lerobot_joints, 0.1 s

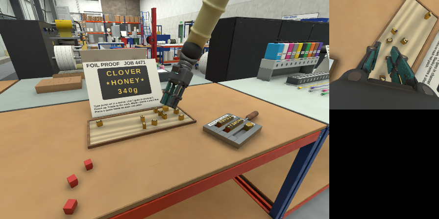R joints 133 21 -3 105 28 -42 44, 691 -275 956, -5 54 -84, 99 11 0, 29. Torso joints 707. Base. Camera 225 105 1210, 72 -55 -43, -61 -80 0
{"j1.pos": 133.2, "j2.pos": 21.1, "j3.pos": -2.8, "j4.pos": 105.3, "j5.pos": 27.6, "j6.pos": -41.9, "j7.pos": 44.4, "grip.pos": 25, "t1.pos": 707.0, "forward.pos": 0.0, "left.pos": 0.0, "turn_left.pos": 0.0}

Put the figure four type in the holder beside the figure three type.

{"j1.pos": 130.9, "j2.pos": 19.6, "j3.pos": -1.2, "j4.pos": 102.2, "j5.pos": 28.0, "j6.pos": -42.8, "j7.pos": 45.5, "grip.pos": 25, "t1.pos": 707.0, "forward.pos": 0.1, "left.pos": 0.0, "turn_left.pos": 0.0}
